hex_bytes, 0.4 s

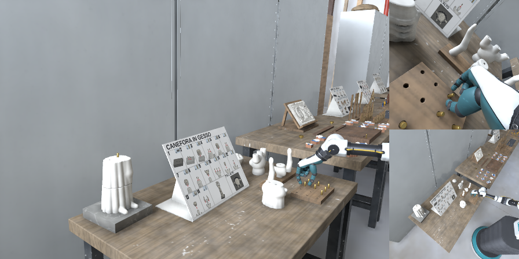R 509 548 1345, 0 100 0, -87 0 49, 12, tips 15 27 124, 15 66 126, 7 43 74, -10 40 66, -22 39 59. Base. Camera 585, 0 22 97, 100 -1 0

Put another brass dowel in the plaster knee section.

7EC7FD800800800800FD680183B80080E79E802800800800800800800800800800800800800
